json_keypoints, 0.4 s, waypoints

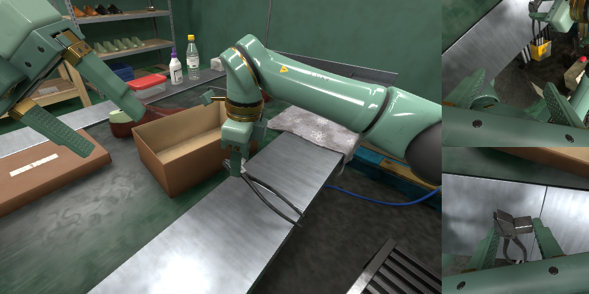R 642 -64 799, 0 0 -100, 90 -43 0, 49. L 509 119 979, 2 -57 -82, -7 -82 57, 85. Head -3 37. Camera 293 -4 1112, 79 -4 -61, -5 -100 0
{"right": {"points": [642.8, -64.0, 919.4, 611.2, -49.7, 799.4, 673.5, -79.1, 799.3]}, "left": {"points": [506.2, 187.3, 1077.7, 505.0, 76.1, 1008.6, 512.3, 162.3, 949.3]}, "head": [-0.050, 0.650]}

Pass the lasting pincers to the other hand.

{"right": {"points": [641.2, -66.0, 922.5, 615.0, -51.7, 802.6, 668.8, -77.0, 802.5]}, "left": {"points": [505.0, 187.5, 1078.8, 503.3, 76.3, 1009.7, 511.9, 162.4, 950.4]}}
